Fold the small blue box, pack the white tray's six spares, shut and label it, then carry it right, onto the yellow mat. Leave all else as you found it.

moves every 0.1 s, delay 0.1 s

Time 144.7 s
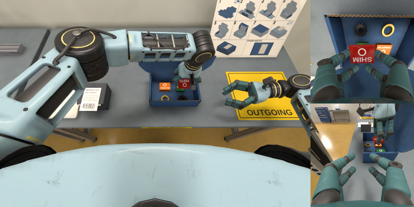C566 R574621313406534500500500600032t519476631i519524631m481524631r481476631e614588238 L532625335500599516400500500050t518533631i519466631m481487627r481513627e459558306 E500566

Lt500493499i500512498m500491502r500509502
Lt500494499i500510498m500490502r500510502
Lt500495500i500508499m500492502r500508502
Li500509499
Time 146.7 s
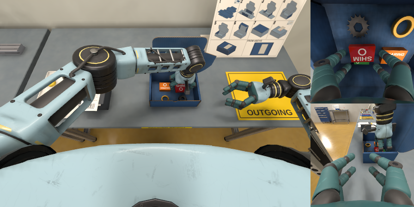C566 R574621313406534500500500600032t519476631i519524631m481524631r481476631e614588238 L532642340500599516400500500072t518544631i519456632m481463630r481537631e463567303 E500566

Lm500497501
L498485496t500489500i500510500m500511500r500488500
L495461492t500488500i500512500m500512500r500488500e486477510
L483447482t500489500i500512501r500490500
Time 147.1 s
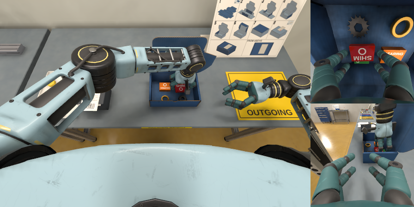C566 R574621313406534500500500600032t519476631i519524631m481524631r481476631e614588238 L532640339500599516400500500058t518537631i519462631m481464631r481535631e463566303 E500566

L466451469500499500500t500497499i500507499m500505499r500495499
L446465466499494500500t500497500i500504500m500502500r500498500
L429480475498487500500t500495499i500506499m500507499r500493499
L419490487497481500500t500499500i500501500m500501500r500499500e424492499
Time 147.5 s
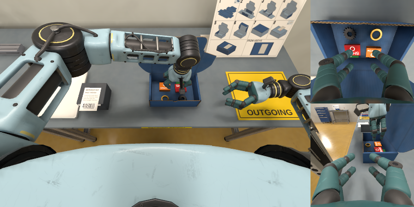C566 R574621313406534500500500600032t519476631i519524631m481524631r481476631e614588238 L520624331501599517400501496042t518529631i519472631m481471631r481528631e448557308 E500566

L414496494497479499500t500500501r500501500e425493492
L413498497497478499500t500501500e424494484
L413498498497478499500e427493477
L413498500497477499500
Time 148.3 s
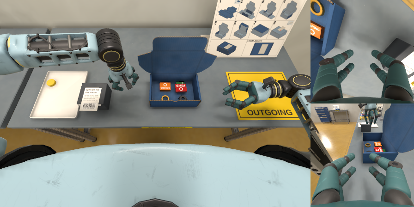C566 R575621313406534500500500600032t519476631i519524631m481524631r481476631e615588238 L464622331498599511414504449039t518528631i519472631m481472631r481528631e399553295 E500566

L413499513497478499500e462495457
L413500512498478499500e469494460
L413500512498477499500
L414500512498477499500
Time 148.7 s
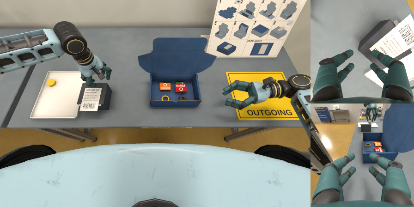C566 R575621313406534500500500600032t519476631i519524631m481524631r481476631e615588238 L435622335498600508430504428039t518528631i519472631m481472631r481528631e384551280 E500566

L415499512498477499500
L415501512498477499500
L415504512498477499500
L415507512498478500500
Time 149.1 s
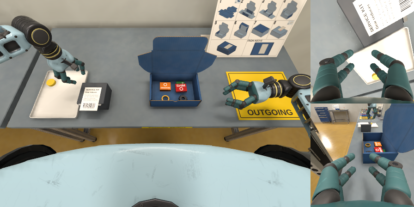C566 R575620313406534500500500600032t519476631i519524631m481524631r481476631e615588238 L407622340499600504452503412039t518528631i519472631m481472631r481528631e378551269 E500566

L418510512498478500500
L423513510499480500500e503502507
L431514509499482500500
L442513508500484500500
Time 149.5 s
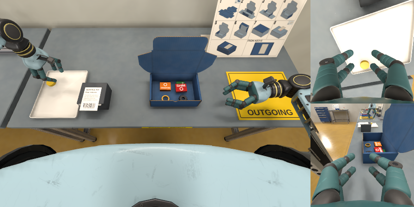C566 R575620313406534500500500600032t519476631i519524631m481524631r481476631e615588238 L380625344500600501475501403039t518528631i519472631m481472631r481528631e378552268 E500566

L453511506500487500500
L465508505500490501500
L476506503500494501500
L486503502500496501500
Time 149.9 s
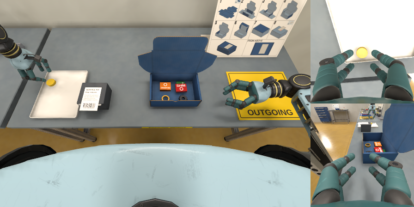C566 R575620313406534500500500600032t519476631i519524631m481524631r481476631e615588238 L364629346501600500489500401039t518528631i519472631m481472631r481528631e381554273 E500566

hold
hold
hold
hold
hold
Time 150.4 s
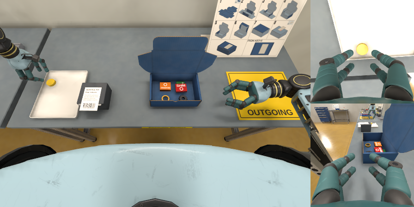C566 R575620313406534500500500600032t519476631i519524631m481524631r481476631e615588238 L362630347500600500492500400039t518528631i519472631m481472631r481528631e382554275 E500566

hold
L501500499
hold
hold
L501499499
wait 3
L501515499
L502530499
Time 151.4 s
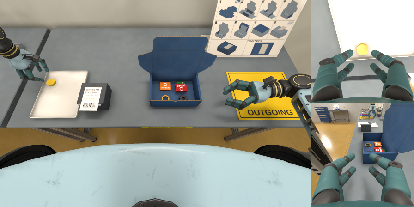C566 R575620313406534500500500600032t519476631i519524631m481524631r481476631e615588238 L362630347500600500492500400039t518528631i519472631m481472631r481528631e382554275 E500566

L502539499
L501537499
L501529499
L500520499t500495500i500505500m500505500r500494500
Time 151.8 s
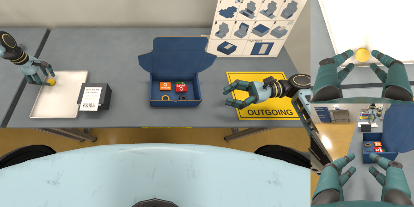C566 R575620313406534500500500600032t519476631i519524631m481524631r481476631e615588238 L362641347500600500492500400040t518528631i519472631m481472631r481528631e384559278 E500566

Lt500489500i500511500m500511500r500488500
Lt500489500i500511500m500511500r500488500
L500501499t500499500i500503500m500503500r500497500
L500501499t500497498i500508497m500508497r500491497
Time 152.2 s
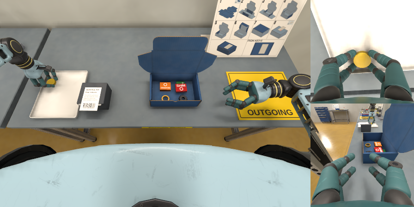C566 R575620313406534500500500600032t519476631i519524631m481524631r481476631e615588238 L362646347500600500492500400024t518520631i519480631m481479631r481521631e386562280 E500566

Lt500491496i500515494m500516494r500484494
L501497499500501500500t500489496i500517493m500518493r500481493
L505475499501505500500r500482493e490485490
L513451497501510500500e483472480
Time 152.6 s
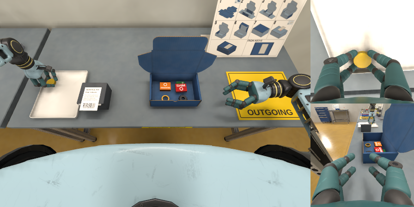C566 R575620313406534500500500600032t519476631i519524631m481524631r481476631e615588238 L362646347500600500491500400021t519519630i519482630m481481630r481519631e386562280 E500566

L534443494501516501500
L555449491501520501500
L571462489501521501500
L579472489501520501500
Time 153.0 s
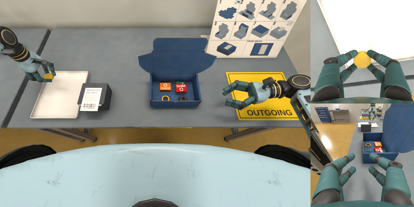C566 R575621313406534500500500600032t519476631i519524631m481524631r481476631e615588239 L372631346499600502476501403020t519518630i519482630m481481630r481519631e380554272 E500566

L583480489501519501500
L584486488501520501500
L585491488501521500500e506498514
L585494487501522500500e509498519
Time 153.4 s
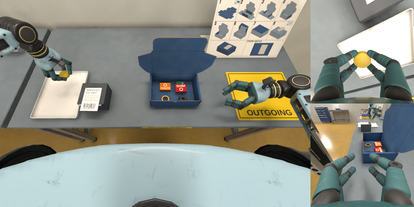C566 R575621313406534500500501600032t519476631i519524631m481524631r481476631e615588239 L398624342497600504455502411020t519518629i519482630m481481630r481519631e378552269 E500566

L585497487501523501500e515499528
L585498487501524501500e519501532
L585499488501524501500e524500537
L585499488502524501500
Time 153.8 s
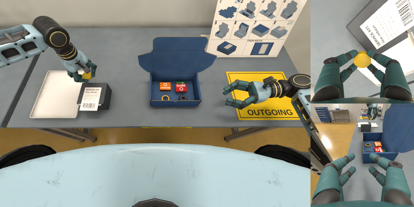C566 R575621313406534500500500600032t519476631i519524631m481524631r481476631e615588238 L427621339496600506433502426020t519518629i519482630m481481630r481519631e382551277 E500566

L585501487502524501500
L584503485502524501500
L584504486502524500500
L584505488502524500500e555504540
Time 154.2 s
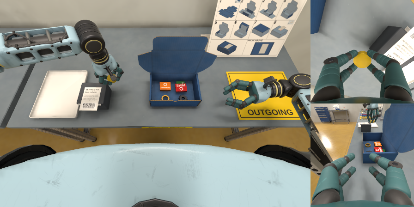C566 R575620313406534500500500600032t519476631i519524631m481524631r481476631e615588238 L455621335496599509415502447020t519518629i519482630m481481630r481519631e393551290 E500566

L584505492502524500500
L585504496502524501500
L585503500502524501500
L582502504502523501500
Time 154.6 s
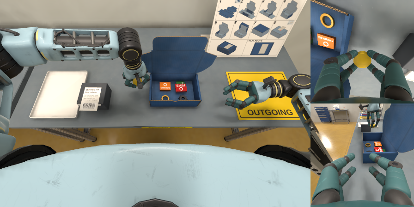C566 R575621313406534500500500600032t519476631i519524631m481524631r481476631e615588238 L483624333497599512404501473020t519518629i519482630m481481630r481519631e413553303 E500566

L570501505502519500500
L553500505502515500500
L532500503501509499500
L514499502501505499500
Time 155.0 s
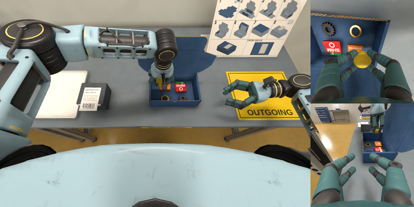C566 R575621313406534500500500600032t519476631i519524631m481524631r481476631e614588238 L508624334498599513400499496020t519518629i519482630m481481630r481519631e435556309 E500566

hold
L500499500
hold
hold
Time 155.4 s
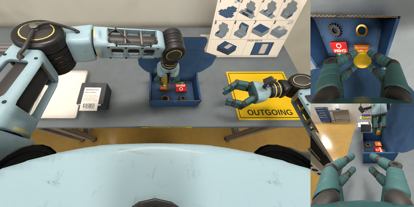C566 R575620313406534500500500600032t519476631i519524631m481524631r481476631e614588238 L512624335500599514400500500020t519518629i519482630m481481630r481519631e439556309 E500566

hold
Lt499493498i501514495m501517493r501482492e498517497
Le498531494
Le499540491
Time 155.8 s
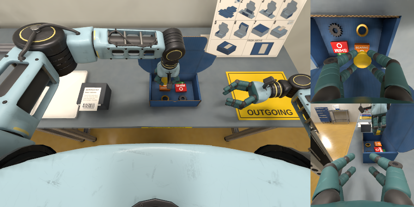C566 R575621313406534500500500600032t519476631i519524631m481524631r481476631e614588238 L512624335500599514400500500020t519518630i519482630m481481630r481519630e438557309 E500566

Le503539490
hold
Le502516495
hold
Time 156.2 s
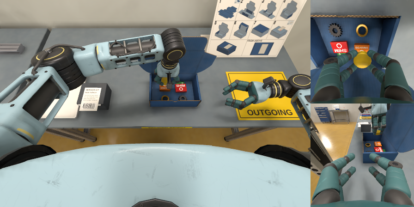C566 R575621313406534500500500600032t519476631i519524631m481524631r481476631e614588238 L512625335500599514400500500020t519518630i519482630m481481630r481519630e438570306 E500566

hold
hold
L499502500
L500515506
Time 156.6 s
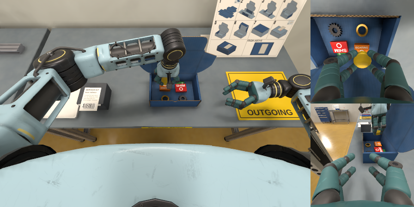C566 R575621313406534500500500600032t519476631i519524631m481524631r481476631e614588238 L512625335500599514400500500020t519518630i519482630m481481630r481519630e438571305 E500566

L500529513
L500537512
L499536507
L499528502
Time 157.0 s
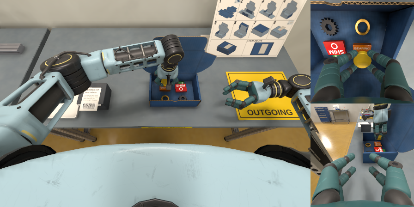C566 R575621313406534500500500600032t519476631i519524631m481524631r481476631e614588238 L512634339499599514400499500020t519518630i519482630m481481630r481519630e440574304 E500566

L499519499t500494498i501511496m501513495r501486495
L499510499t500498500i500504499m500505499r500495499
L499505499t500501500i500499500m500499500r500501500
Lt500503500i500497500m500497500r500503500
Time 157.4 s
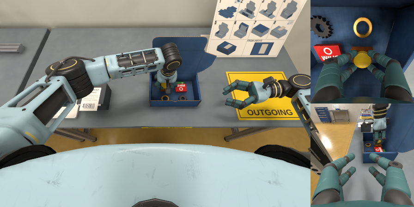C566 R575621313406534500500500600032t519476631i519524631m481524631r481476631e614588238 L512640339500599514400500500022t519519630i519481630m481480630r481520631e441577303 E500566

Lt500505500i500495500m500495500r500504500
hold
Li500497500
Lt500502500i500497500m500498500r500502500
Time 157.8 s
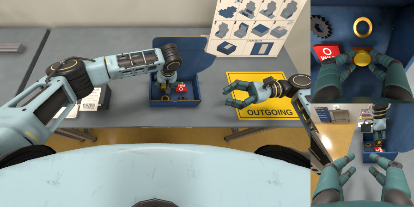C566 R575621313406534500500500600032t519476631i519524631m481524631r481476631e614588238 L512641339500599514400500500031t519524630i519476630m481475631r481524631e441577303 E500566

L498495498500499499500t500501501i500499501m500500501r500500501
L498475496496494495500t500497500i500505499m500506499r500494499
L497454490492488489500t500501501i500499501m500500501r500499500
L495444478485478481500t500495499i500507499m500508498r500492498
L490447467479470474500t500500501i500499501m500498501r500502501
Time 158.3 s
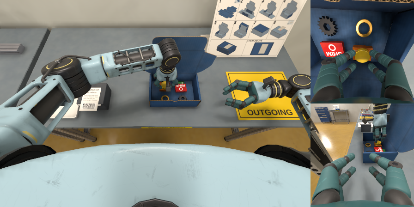C566 R575621313406534500500500600032t519476631i519524631m481524631r481476631e614588238 L512634338504599511400505494030t519524631i519477630m481478631r481522631e438576303 E500566

L484459471474465469500m500498500e447517481
L478472482472463467500r500504501e444521473
L470482494472462466500t500501500i500498500
L461488499472462466500
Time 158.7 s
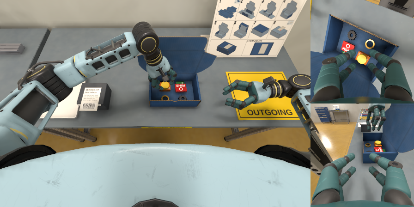C566 R575621313406534500500500600032t519476631i519524631m481524631r481476631e614588238 L509619329536593493416529455030t519523632i519477631m481477631r481523631e422580298 E500566

L449491502472462466500
L439493503472462466500
L430495505473462466500
L424496507474463467500
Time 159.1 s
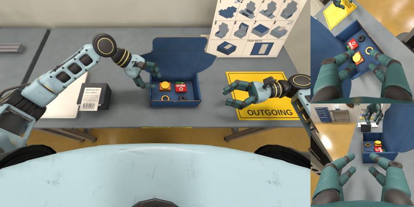C566 R575621313406534500500500600032t519476631i519524631m481524631r481476631e615588238 L495615329572569491458533415032t519524631i519476631m481476631r481524631e401587280 E500566

L422498509475465470500
L426500511478469473500
L441501509483476479500
L458501507489483485500
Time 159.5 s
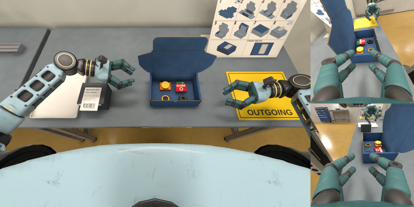C566 R575621313406534500500500600032t519476631i519524631m481524631r481476631e615588239 L471613332592539509505512401032t519524631i519476631m481476631r481524631e387586259 E500566

L476500504494490492500
hold
L496500500
hold
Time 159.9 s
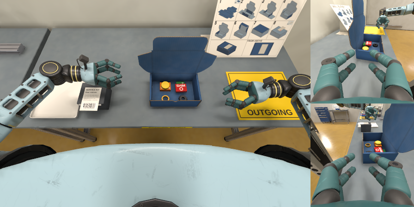C566 R575621313406534500500500600032t519476631i519524631m481524631r481476631e615588239 L460613335594528520521500402032t519524631i519476631m481476631r481524631e384585252 E500566

hold
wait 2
B500499500
B499492500
B497479500
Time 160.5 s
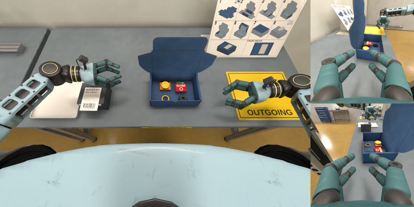C566 R575621313406534500500500600032t519476631i519524631m481524631r481476631e615588239 L460613335594528520521500402032t519524631i519476631m481476631r481524631e384585252 E500566

B495465500
B493454500
B493449500
B493449500
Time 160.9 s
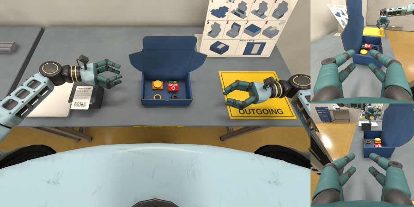C566 R576621312406534500500500600032t519476631i519524631m481524631r481476631e616588238 L461613334594528520521500402032t519524631i519476631m481476631r481524631e386585252 E500566

B493454500
B495464500
B497478500
hold
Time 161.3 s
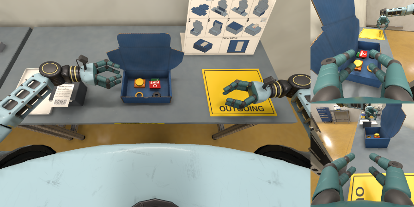C566 R574621313406534500500500600032t519476631i519524631m481524631r481476631e613588239 L459613335594528520521500402032t519524631i519476631m481476631r481524631e382585252 E500566

hold
hold
hold
hold
